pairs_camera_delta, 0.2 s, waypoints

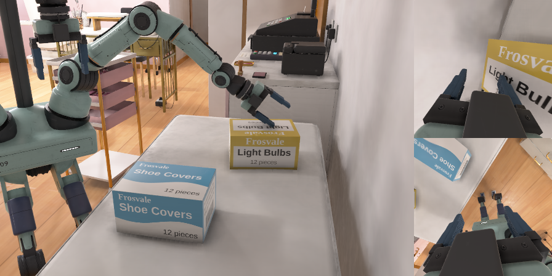R -352 -164 936, 1 92 39, -84 21 -50, 94. L 237 -79 1266, 82 55 12, -55 74 39, 72. Camera 583, -1 -92 -39

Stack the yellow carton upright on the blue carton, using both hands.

R: position x=+1 y=+0 z=+0 | L: position x=-36 y=+5 z=+6 rotation rx=+0.1 ry=+0.5 rz=+1.4 grip=+2
